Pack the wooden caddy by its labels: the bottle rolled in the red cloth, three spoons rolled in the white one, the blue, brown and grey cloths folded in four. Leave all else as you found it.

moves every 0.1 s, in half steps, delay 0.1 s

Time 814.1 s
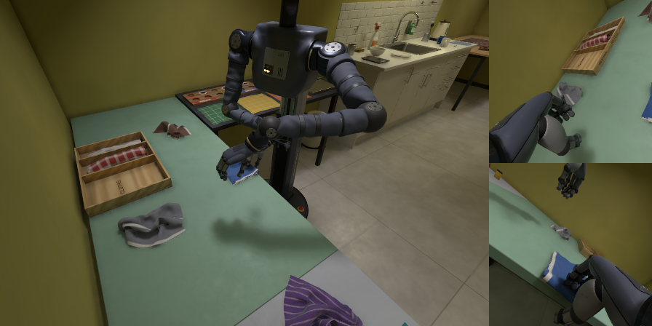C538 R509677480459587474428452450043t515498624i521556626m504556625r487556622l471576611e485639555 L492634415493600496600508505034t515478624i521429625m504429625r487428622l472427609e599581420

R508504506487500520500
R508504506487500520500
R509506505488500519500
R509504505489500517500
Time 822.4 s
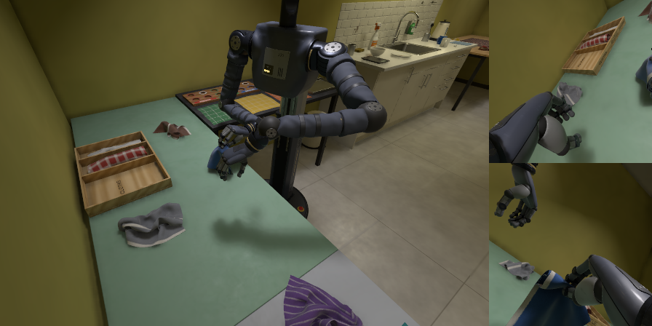C538 R480646475432557455453418467000t517540625i524555627m505554627r487547622l472549610e478638572 L492634415493600496600508505034t515478624i521429625m504429625r487428622l472427609e599581420

hold
hold
hold
hold
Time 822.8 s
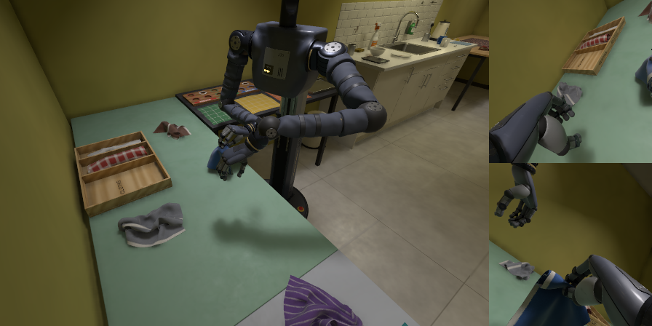C538 R480646475432557455453418467000t517540625i524555627m505554627r487547622l472549610e478638572 L492634415493600496600508505034t515478624i521429625m504429625r487428622l472427609e599581420

hold
hold
hold
R487490500
R472480501
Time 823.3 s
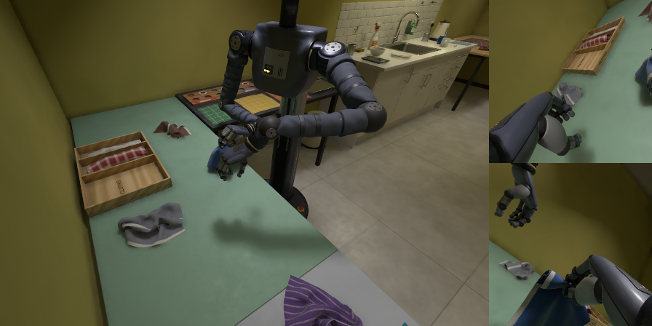C538 R479645475432557455453418467000t517540625i524555627m505554627r487547622l472549610e477638572 L492634415493600496600508505034t515478624i521429625m504429625r487428622l472427609e599581420

R454468501
R444460500498502499500
R438460497
R438464497
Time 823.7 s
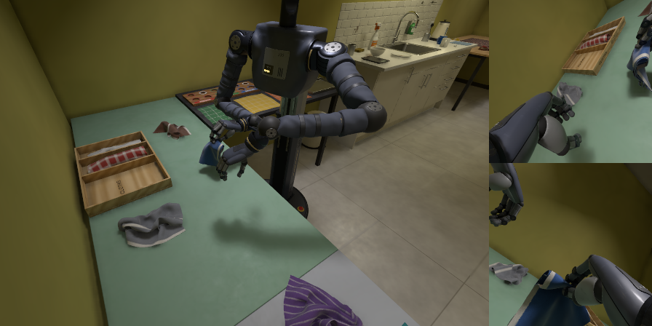C538 R467637475432558455452418468000t517540625i524555627m505554627r487547622l472549610e470635574 L492634415493600496600508505034t515478624i521429625m504429625r487428622l472427609e599581420

R437470496
R436476493497502501500e459480501
R437482492e459480501
R435488491
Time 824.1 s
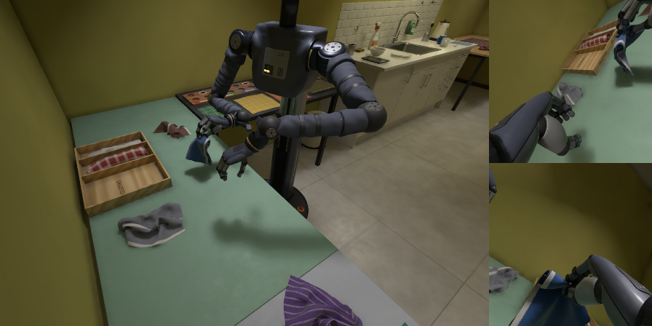C538 R453632473431557455452418469000t517540625i524555627m505554627r487547622l472549610e461631575 L492634415493600496600508505034t515478624i521429625m504429625r487428622l472427609e599581420

R433490490
R432492492
R432494492
R429492490
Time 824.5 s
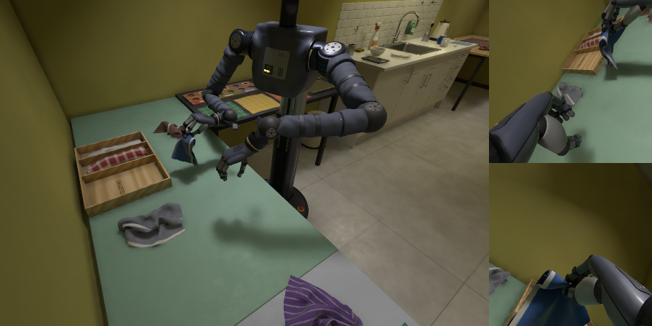C538 R438630471431557455452418469000t517540625i524555627m505554627r487547622l472549610e454627576 L492634415493600496600508505034t515478624i521429625m504429625r487428622l472427609e599581420

R428492487e464474499
R429494485
R431496484
R431496484
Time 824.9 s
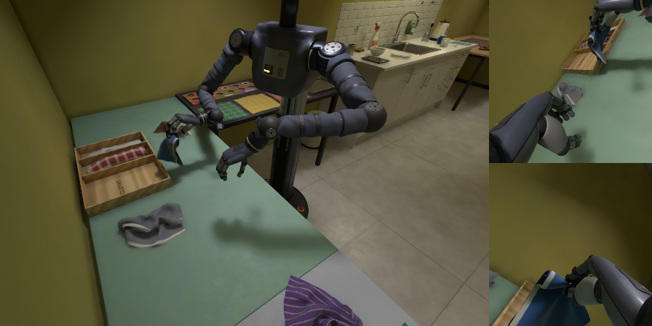C538 R422629468431557455452418469000t517540625i524555627m505554627r487547622l472549610e447622576 L492634415493600496600508505034t515478624i521429625m504429625r487428622l472427609e599581420

R433496481
R433496476
R435498473e480482478
R437498469e480484474
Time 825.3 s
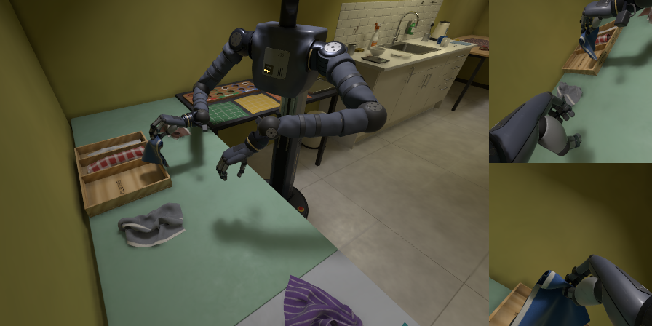C538 R405628462431557455452418469000t517540625i524555627m505554627r487547622l472549610e443618573 L492634415493600496600508505034t515478624i521429625m504429625r487428622l472427609e599581420

R438500468e484488469
R439500466
R438500463
R439502461
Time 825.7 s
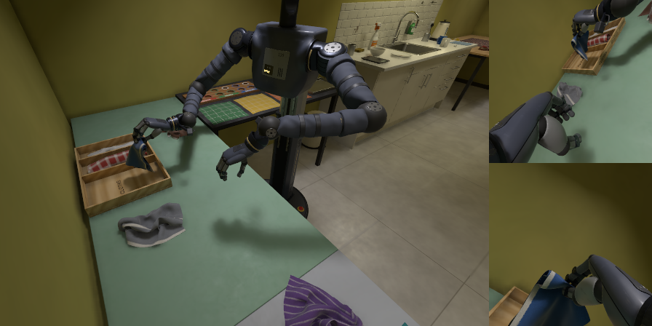C538 R393628455431557455452418469000t517540625i524555627m505554627r487547622l472549610e440616565 L492634415493600496600508505034t515478624i521429625m504429625r487428622l472427609e599581420

R437502460
R437504460
R439506461e493480449
R441506462
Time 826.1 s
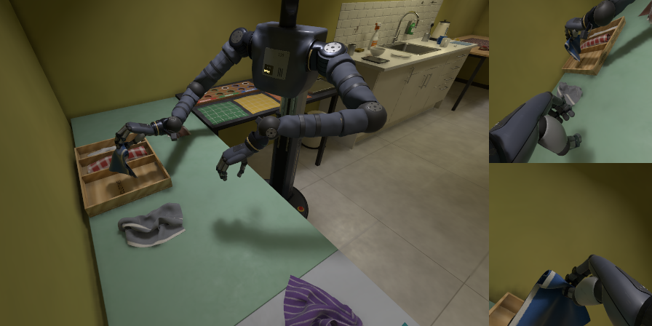C538 R377630445431557455452418469000t517540625i524555627m505554627r487547622l472549610e439613554 L492634415493600496600508505034t515478624i521429625m504429625r487428622l472427609e599581420

R443506463
R448510466
R451512468
R457518471
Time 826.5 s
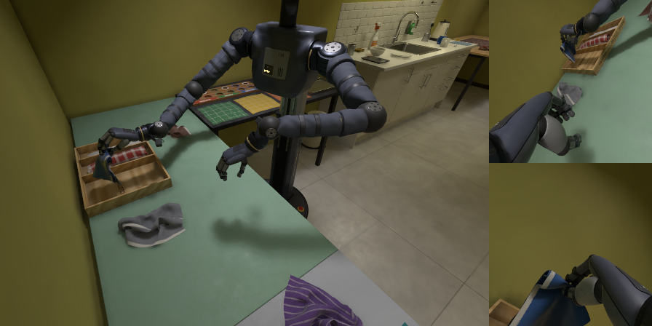C538 R366632438431557455452418469000t517540625i524555627m505554627r487547622l472549610e439608541 L492634415493600496600508505034t515478624i521429625m504429625r487428622l472427609e599581420

R464530474
R473540479
R483538484
R489524492
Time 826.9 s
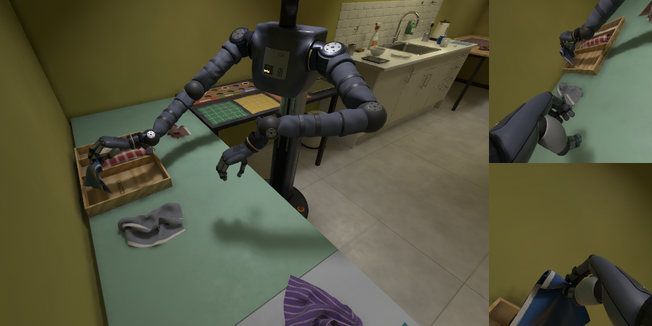C538 R359640433431557455452418469000t517540625i524555627m505554627r487547622l472549610e445602525 L492634415493600496600507505034t515478624i521429625m504429625r487428622l472427609e599581420

R492510498
hold
hold
hold
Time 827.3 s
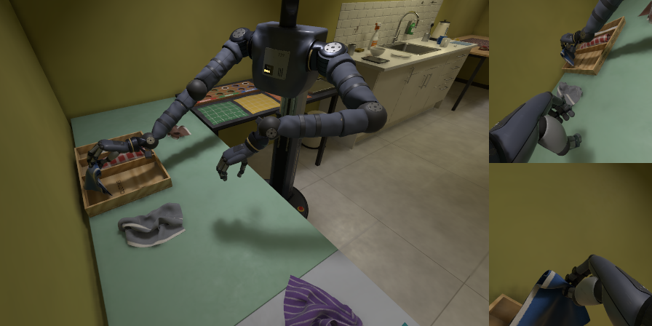C538 R359641434431557455452418469000t517540625i524555627m505554627r487547622l472549610e448599519 L492634415493600496600508505034t515478624i521429625m504429625r487428622l472427609e599581420

hold
hold
hold
hold
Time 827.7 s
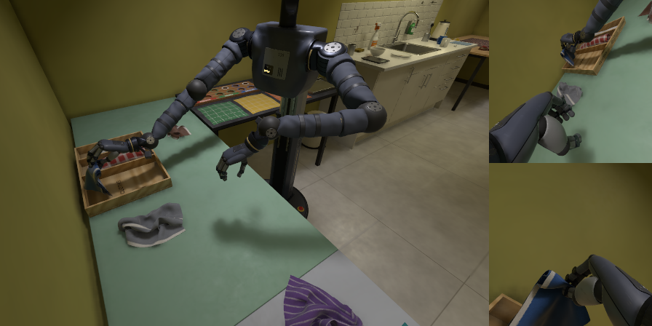C538 R359641433431557455452418469000t517540625i524555627m505554627r487547622l472549610e448599519 L492634415493600496600508505034t515478624i521429625m504429625r487428622l472427609e599581420

hold
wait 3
R505504503501500498500
R511506506
R514508512
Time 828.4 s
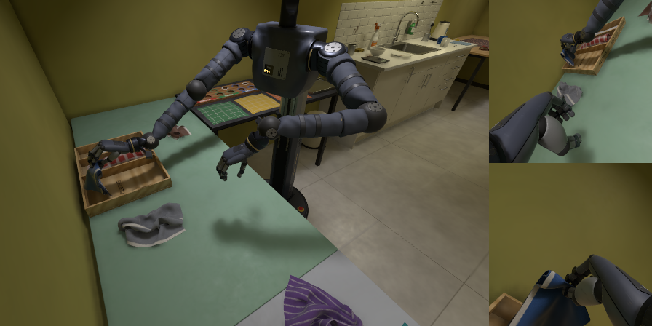C538 R360642434431558456451418469000t517540625i524555627m505554627r487547622l472549610e446601523 L492634415493600496600508505034t515478624i521429625m504429625r487428622l472427609e599581420

R520510513
R522512514502500501500
R522512514
R521512516
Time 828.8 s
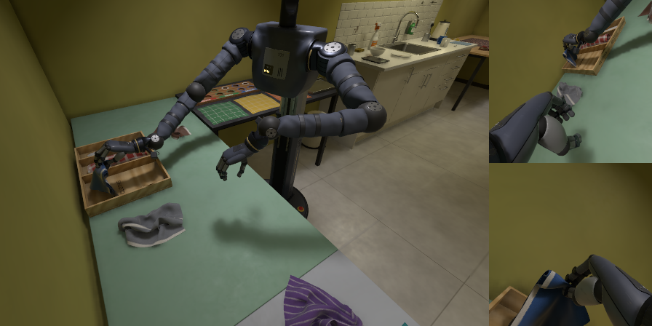C538 R364644437431558456451418468000t517540625i524555627m505554627r487547622l472549610e444607532 L492634415493600496600508505034t515478624i521429625m504429625r487428622l472427609e599581420

R523510517
R521510516
R522512514
R520514513
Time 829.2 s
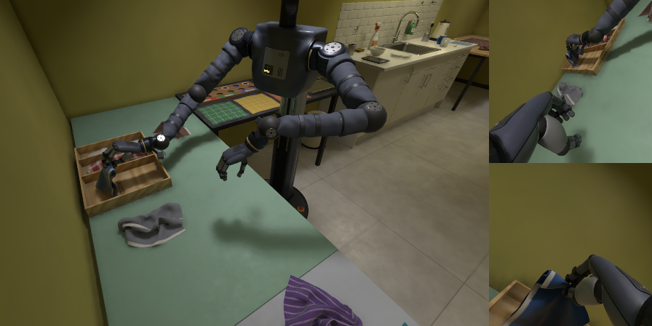C538 R369647440431558456452418468000t517540625i524555627m505554627r487547622l472549610e444612539 L492634415493600496600508505034t515478624i521429625m504429625r487428622l472427609e599581420

R521514511501500498500
R519516512502500496500
R517518511502500496500
R517520511502500496500
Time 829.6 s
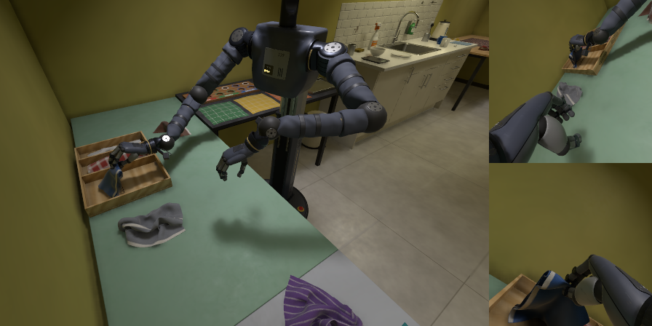C538 R374651443432560457450420467000t517540625i524555627m505554627r487547622l472549610e445615543 L492634415493600496600508505034t515478624i521429625m504429625r487428622l472427609e599581420

R517520511502500496500
R517520511502500496500
R515520510502500496500
R517520511503500495500
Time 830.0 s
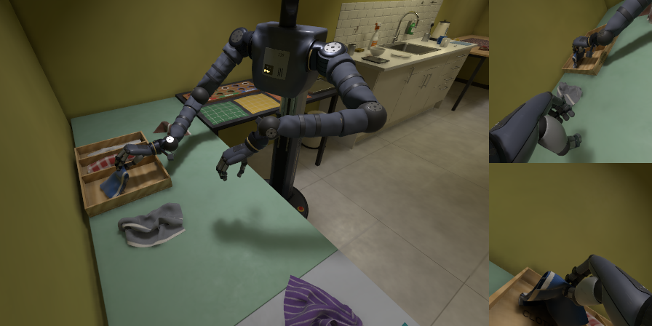C538 R377655445434562458448422466000t517540625i524555627m505554627r487547622l472549610e446617546 L492634415493600496600508505034t515478624i521429625m504429625r487428622l472427609e599581420

R515520510504500493500
R515520510506500492500e498502512
R515522510507500490500
R513520509505500491500
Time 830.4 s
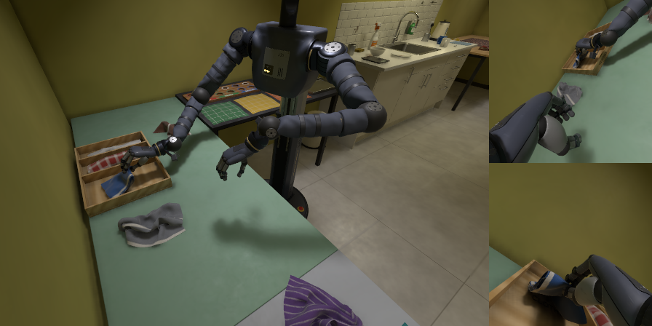C538 R381660448438568461443427463000t517540625i524555627m505554627r487547622l472549610e446618548 L492634415493600496600508505034t515478624i521429625m504429625r487428622l472427609e599581420

R511522508505500491500
R511522506508500489500
R511522506509500487500
R508520506509500487500
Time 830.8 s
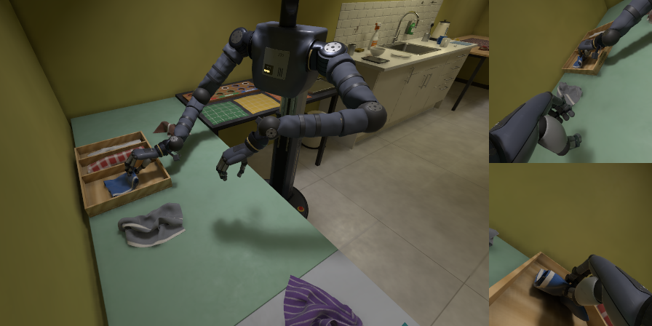C538 R383665449444575464437434460000t517540625i524555627m505554627r487547622l472549610e447619550 L492634415493600496600508505034t515478624i521429625m504429625r487428622l472427609e599581420

R506520505508500489500
R504514502505500491500
R503510499504500493500
hold
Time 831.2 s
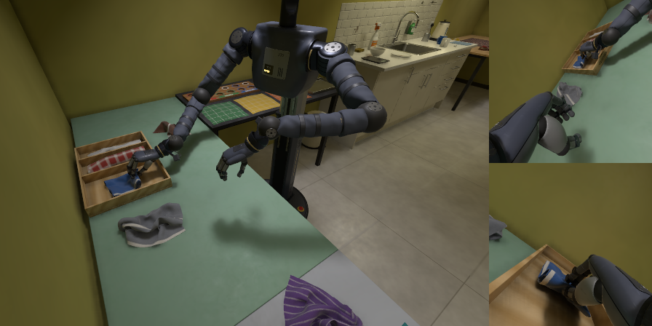C538 R384669450449580468433440457000t517540625i524555627m505554627r487547622l472549610e447619550 L492634415493600496600508505034t515478624i521429625m504429625r487428622l472427609e599581420

hold
hold
R504504505
R508508506501500498500
R508512506
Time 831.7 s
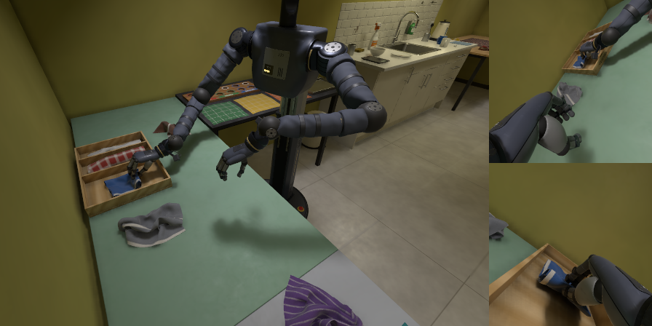C538 R385670450450581468432441456000t517540625i524555627m505554627r487547622l472549610e447620550 L492634415493600496600508505034t515478624i521429625m504429625r487428622l472427609e599581420

R504512505502498496500
R499512502
R492510498502500496500
R488506494
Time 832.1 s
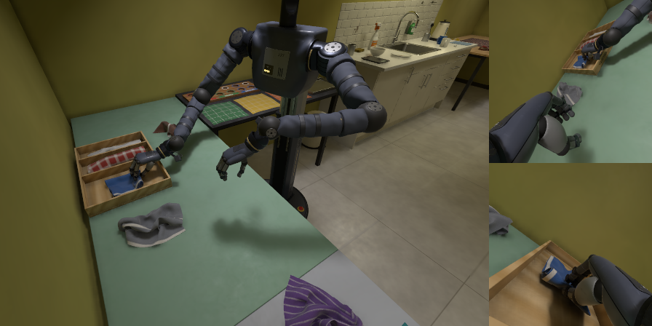C538 R386672451452582469431443455000t517540625i524555627m505554627r487547622l472549610e447620550 L492634415493600496600508505034t515478624i521429625m504429625r487428622l472427609e599581420

R484502492501500498500
R484500492501500498500
R484500492
R484500492
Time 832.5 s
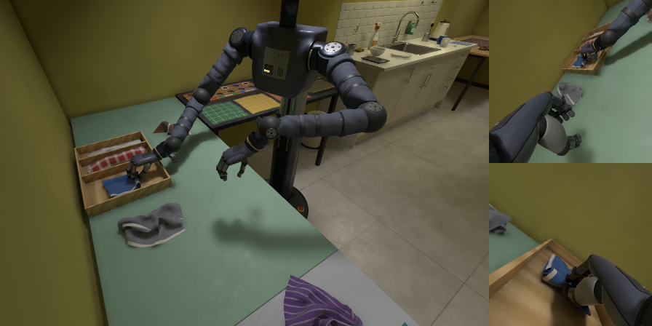C538 R382673449453583470430444455000t517540625i524555627m505554627r487547622l472549610e447618546 L492634415493600496600508505034t515478624i521429625m504429625r487428622l472427609e599581420

R485500490501500498500
R483500489
R483500489
R484500492
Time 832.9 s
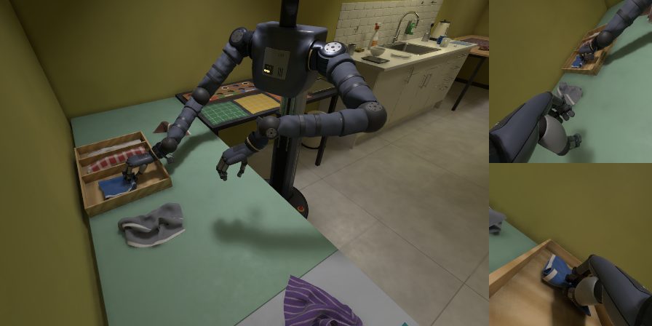C538 R379673447454583470430445455000t517540625i524555627m505554627r487547622l472549610e447616541 L492634415493600496600508505034t515478624i521429625m504429625r487428622l472427609e599581420

R484500492
R484500492
R487500491
R490500493501500498500
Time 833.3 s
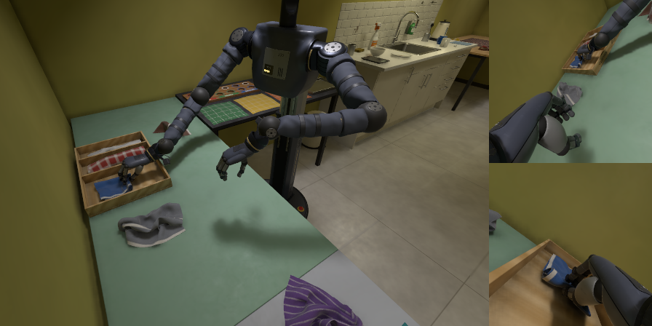C538 R375673445454583470430445455000t517540625i524555627m505554627r487547622l472549610e448614536 L492634415493600496600508505034t515478624i521429625m504429625r487428622l472427609e599581420

R494500495
hold
hold
hold
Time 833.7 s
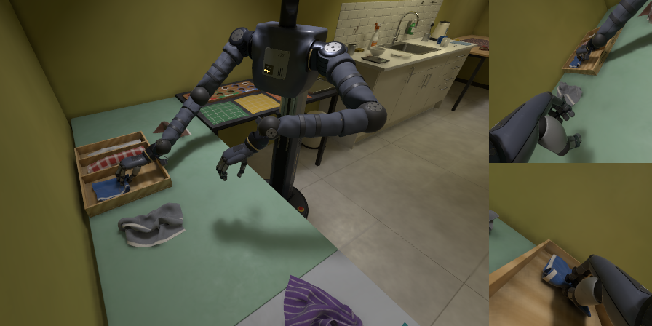C538 R374673444455584470430446454000t517540625i524555627m505554627r487547622l472549610e448613534 L492634415493600496600508505034t515478624i521429625m504429625r487428622l472427609e599581420

R499500502
hold
R497500501
hold
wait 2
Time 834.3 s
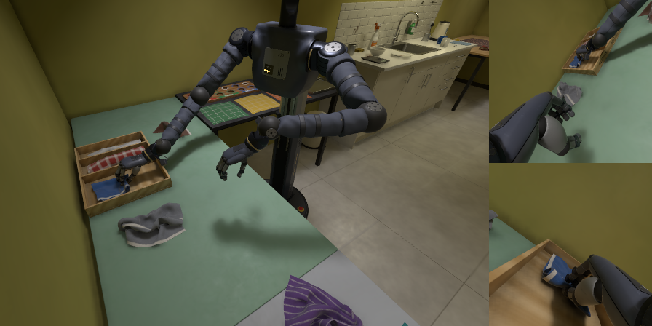C538 R374673444455584470430446454000t517540625i524555627m505554627r487547622l472549610e448613534 L492634415493600496600508505034t515478624i521429625m504429625r487428622l472427609e599581420

R496498498t501523490i496486494m500492496r500502500l500502500
R495496497t499509496i497497498m499501498r500508500l499508501
R494494495t499493499i499510500m499510499r499520502l499520501
R492492494t499486499i500512499m500512499r500514500l500521500
R492492494t499484500i500512499m500511500r501508499l501512499
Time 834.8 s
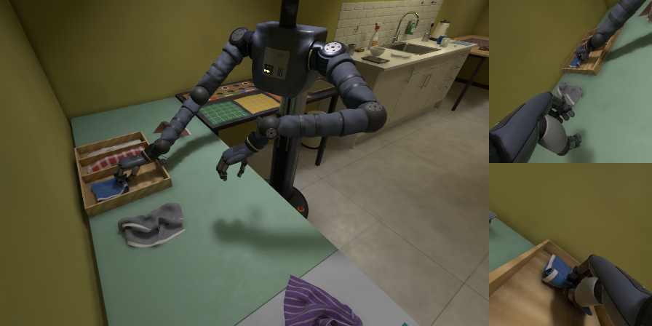C538 R373672443455584470430446454007t516538624i521560626m504560625r487560623l471562611e448611532 L492634415493600496600508505034t515478624i521429625m504429625r487428622l472427609e599581420

R494494495t500491500i499506499m500505500r501505498
Ri500501500l501500499
R501498498501500503500
Ri500499500
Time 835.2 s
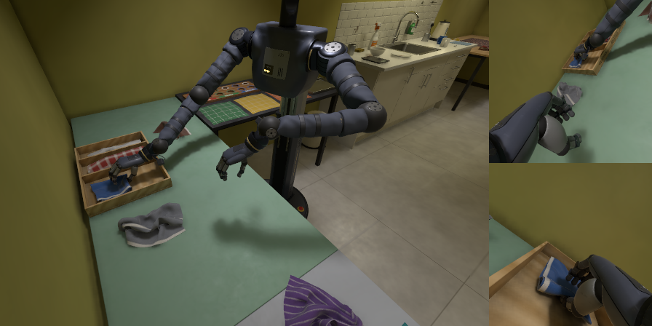C538 R371671442454584470430446454027t515526624i521568625m504568625r488567621l472570609e448610531 L492634415493600496600508505034t515478624i521429625m504429625r487428622l472427609e599581420

hold
R499500502
R501500503
R506500505
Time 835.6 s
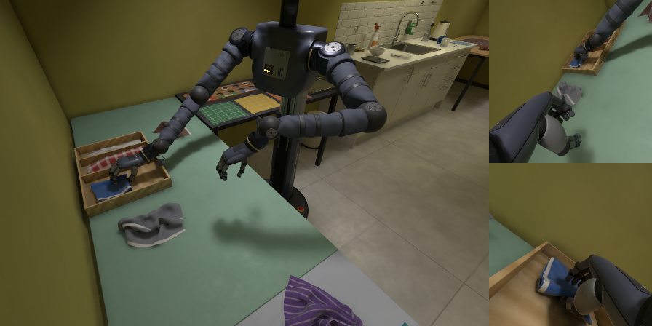C538 R372671442454584471430445454027t515526624i521567625m504568625r488568621l473570609e448611531 L492634415493600496600508505034t515478624i521429625m504429625r487428622l472427609e599581420

R511498508499502497500
R518496514500502496500
R521494516502500496500
R522494514503500495500e487508538
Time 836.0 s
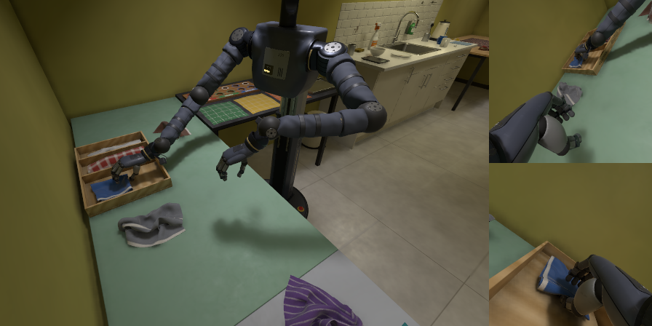C538 R375670445455585471429447455027t515526624i521567625m504568625r488568621l473570609e447614538 L492634415493600496600508505034t515478624i521429625m504429625r487428622l472427609e599581420

R520490513504500493500
R520484513504500493500 L500500500
R517480511505500494500
R513478509506500492500
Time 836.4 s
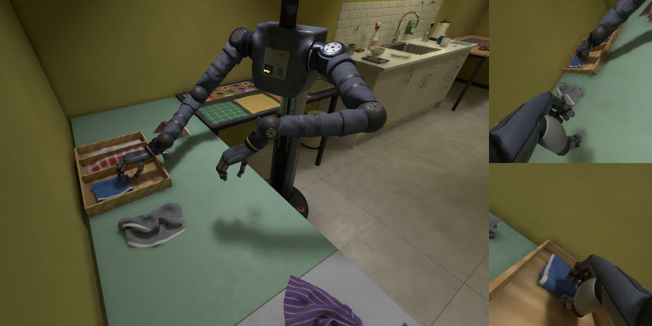C538 R379668448459587473426451453026t515526624i521567625m504568625r488568621l473570609e443614545 L492634415493600496600508505034t515478624i521429625m504429625r487428622l472427609e599581420

R511478508505500491500
R511476506505498491500
R509474505506498492500
R505474503505500494500
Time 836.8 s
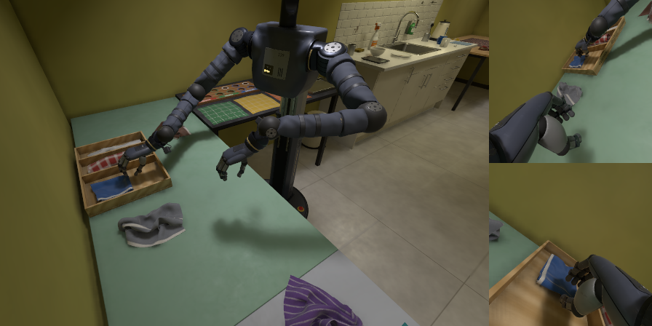C538 R382663449465591477424458451026t515526624i521567625m504568625r488568621l473570609e440612549 L492634415493600496600508505034t515478624i521429625m504429625r487428622l472427609e599581420

R504478502504500493500
R502482501
R499486502502500496500
hold
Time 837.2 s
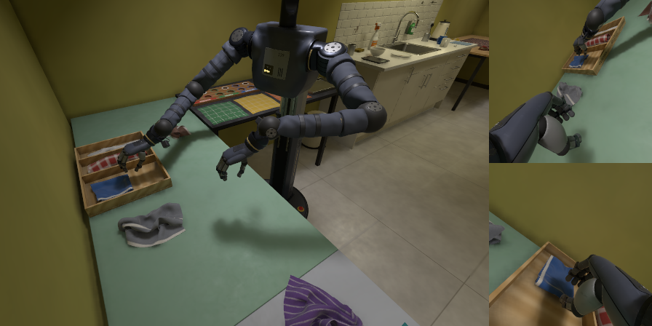C538 R383659450468593479422462450026t515526624i521567625m504568625r488568621l473570609e438611550 L492634415493600496600508505034t515478624i521429625m504429625r487428622l472427609e599581420

hold
hold
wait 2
R501500498
hold
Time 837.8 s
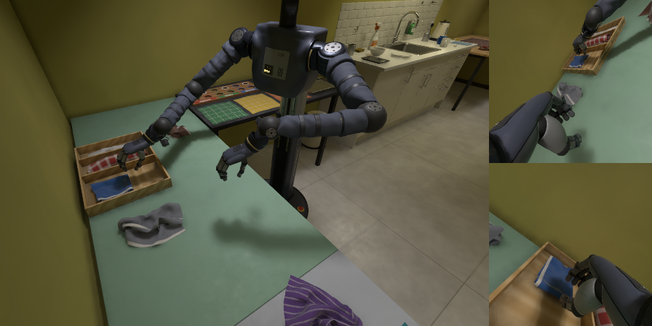C538 R383658450469593480422463450026t515526624i521567625m504568625r488568621l473570609e438611550 L492634415493600496600508505034t515478624i521429625m504429625r487428622l472427609e599581420

hold
hold
R507486513501502498500t500494500i500507500m500506500r500506500l500507500
R515472528503506495500t500486500i500515500m500515500r500513501l501512500
R522460545503508490500t500478500i500522500m500521500r500521501l500518500
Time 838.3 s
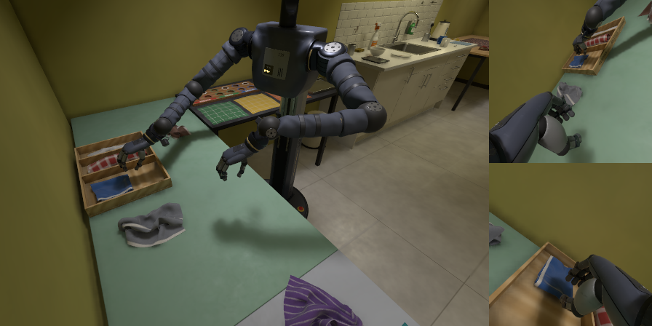C538 R385655453470594481420465451039t515520624i521574626m504574625r488574622l473576609e437610553 L492634415493600496600508505034t515478624i521429625m504429625r487428622l472427609e599581420

R528452560504508488500t500479500i500520500m500519500r500518501l500517499e478484556
R530460568505510487500m500513500r500514499e479484557
R529470569505512487500l500506498e486490553
R528480571505516487500e491494552
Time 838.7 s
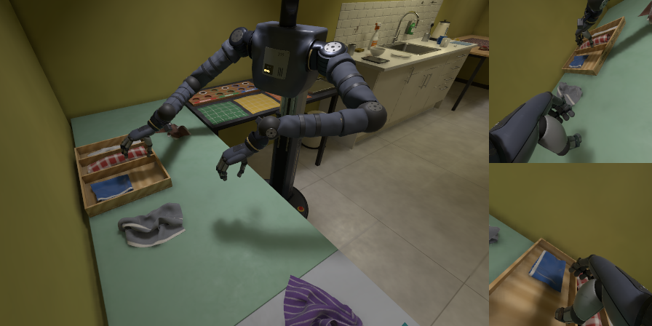C538 R390647465477596485415472456078t515500624i521593626m504593626r488593622l473592608e433608565 L492634415493600496600508505034t515478624i521429625m504429625r487428622l472427609e599581420

R529484574504518488500e495492554
R529486578503518490500
R527488582503518490500
R526490584504518488500
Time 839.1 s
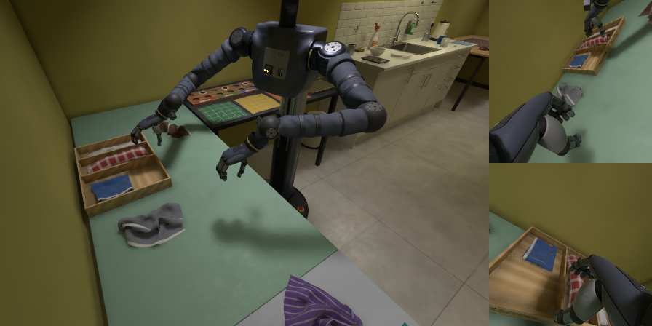C538 R397643482483598489408480467080t515499624i521594626m504594626r488595621l472595607e433606578 L492634415493600496600508505034t515478624i521429625m504429625r487428622l472427609e599581420

R528492585506518489500
R529494583506518489500
R530496581503520490500e499476558
R534498578503520490500
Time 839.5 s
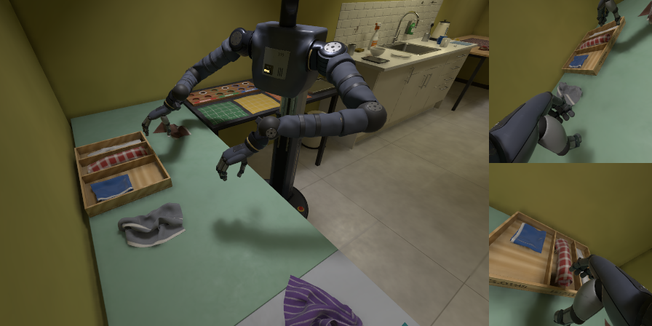C538 R403642500489599494403488480080t515499624i521594626m504594626r488595621l472595607e433602591 L492634415493600496600508505034t515478624i521429625m504429625r487428622l472427609e599581420

R536500578503520490500
R537504576504520493500
R538508574504518493500
R540512575504518493500
